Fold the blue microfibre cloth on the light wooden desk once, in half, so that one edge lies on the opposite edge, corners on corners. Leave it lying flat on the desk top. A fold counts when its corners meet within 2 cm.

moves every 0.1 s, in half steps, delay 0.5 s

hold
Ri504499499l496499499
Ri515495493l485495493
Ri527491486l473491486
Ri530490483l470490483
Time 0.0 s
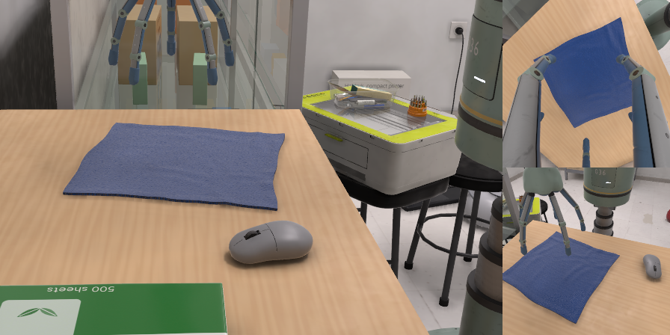C522 R472571542500600500513500401182t500400692i595469692m559581692r441581692l405469692e518469550

Ri526491483l474491483
Ri517494487l483494487
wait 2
R502502499
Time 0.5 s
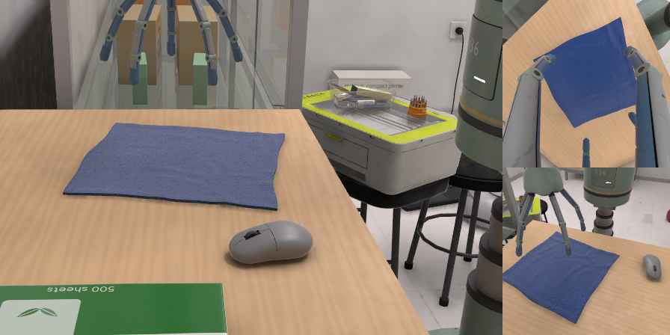C522 R472571542500600500513500401182t500400691i616462682m559581692r441581692l384462682e518469550

R513508491500502500500t500506500m497495500r503495500
R526514480500504500500t500512500m493491500r507491500
R542522470500506500500t500512500m493491500r507491500
R554530463500510500500t500509500m494491500r506491500
R564540456500516500500t500506500m494491500r506491500
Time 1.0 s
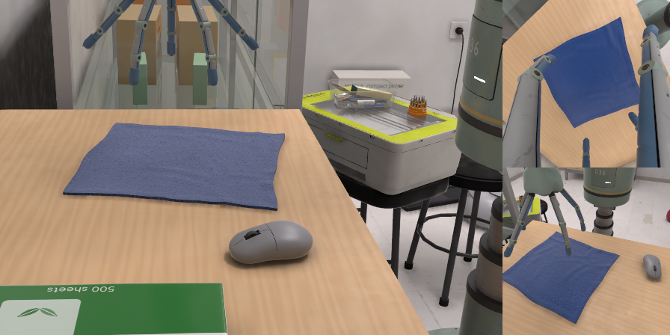C522 R472571542500600500513500401182t500400692i637455667m559581692r441581692l363455667e518469550

R570548451500520500500t500505500m494491500r506491500
R567554452500524500500t500505500m494491500r506491500
R564562456500526500500t500507500m494491500r506491500
R559572460501528498500t500508500m494492500r506492500
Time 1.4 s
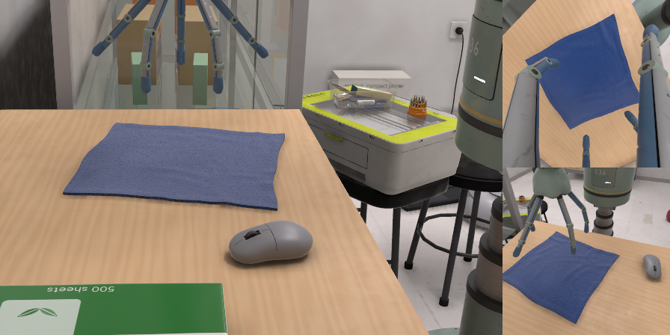C522 R477574538500600500511500401166t500411692i637455667m552572692r448572692l363455667e520467547

R551574465501530498500t500508500m498497500r502497500
R541570472500530500500t500508500m498498500r502498500
R531556478499528502500t500501500m498497500r502497500
R519540485499522502500t500516500i498501502m489484499r511484499l502501502
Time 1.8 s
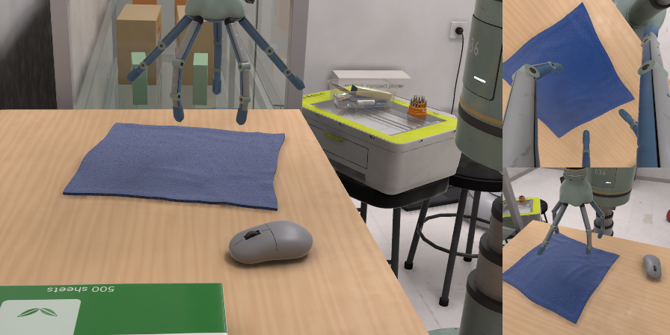C522 R491584528500600500496500400143t500419692i637455667m545561692r455561692l363455667e526466536

R513528491500514500500t500501500i501500499m500500499r500500499l499500499
R505514495t500508500i501500499m498497500r502497500l499500499
R502504499t500495499m506508500r494508500
Ri503499497l497499497
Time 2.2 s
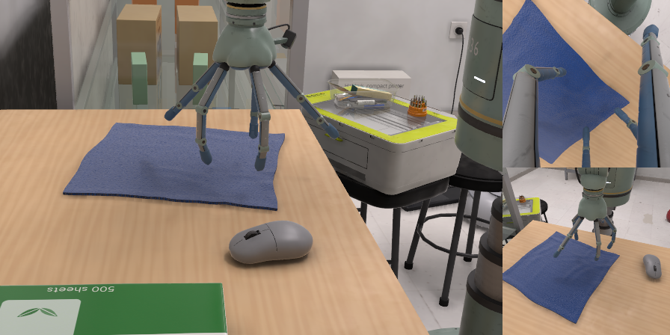C522 R502599521500600500475500403125t500429692i637455667m540555692r460555692l363455667e528476527

hold
Rt500499500
R500502500
R500506500
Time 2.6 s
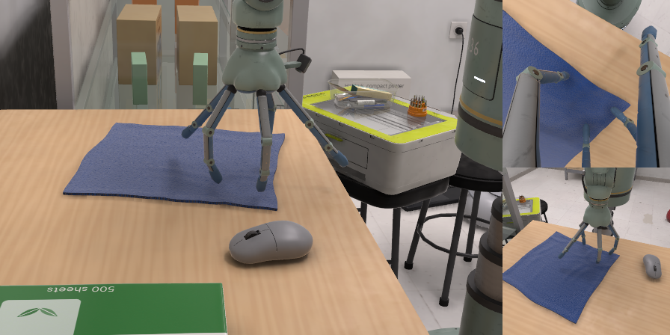C522 R505605519500600500464500407112t500436692i636456668m536549691r464549691l364456668e529480525

R500508500
R500510500
R500510500
R500510500
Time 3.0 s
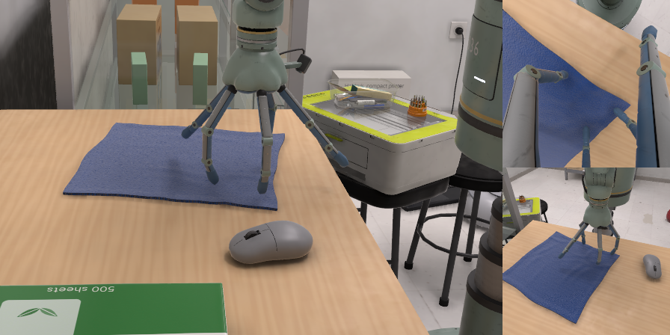C522 R505605519500600500464500407119t500434691i636456668m538553691r462553691l364456668e529480525

R498510499
R498510499
R498510499
R500500500m501501501
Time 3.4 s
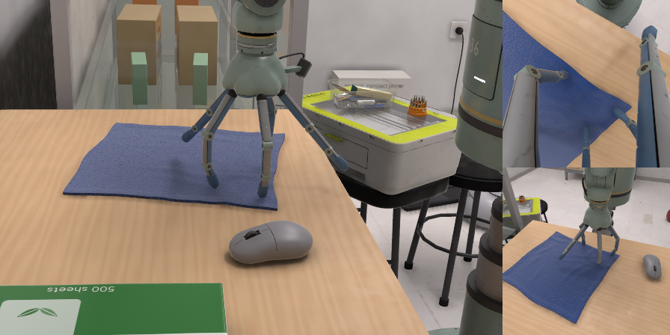C522 R505607519500600500464500407119t500434691i636456668m538553691r462553691l364456668e529482526

Rr499501501
hold
hold
Rt500500501r499501500
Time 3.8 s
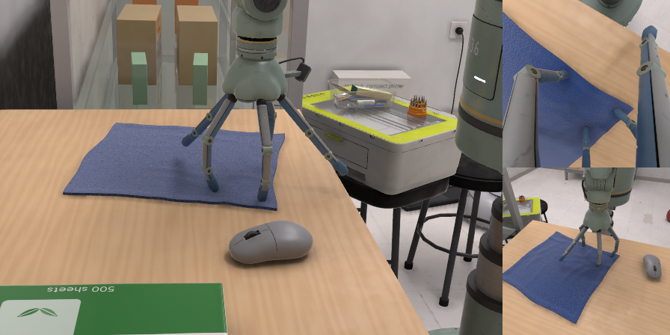C522 R505609519500600500464500407119t500434691i636456668m538553691r462553691l364456668e528484526

hold
R509502498500498500500m501501500
R525502492500494500500r499502500
R547502486501488498500
R567502484501484498500
R574502481500482500500
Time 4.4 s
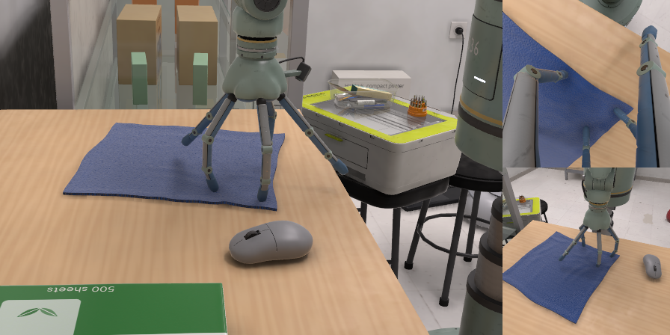C522 R505609519500600500464500407119t500434691i636456668m539553692r462553692l364456668e528483526

R580504483501480498500t500500499
R569502484500482500500
R556502487501486498500r500499500
R540492492502492499500t500499500
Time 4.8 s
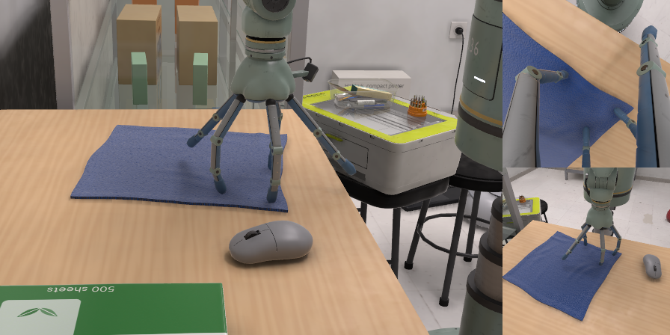C522 R510609517500600500468500405120t500434692i636456668m539553692r461554692l364456668e531482523

R518474497
R504472499
R498484499
hold
